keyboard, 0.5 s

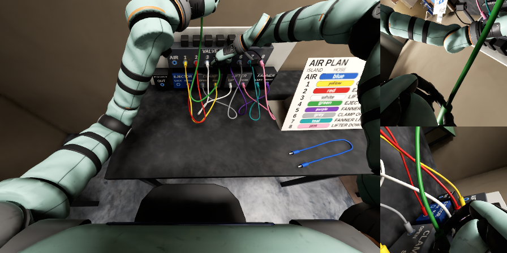R 125 350 530, -7 92 39, -100 -5 -7, 2, tips 15 28 90, 15 48 91, 6 38 53. L 31 96 454, 4 -8 100, -99 11 5, 3, tips 15 -27 90, 16 -48 91, 5 -38 53. Base. Head 0 52. Camera 521, 0 85 52, 100 0 0

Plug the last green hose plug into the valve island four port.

R> w2 x2 L> x3
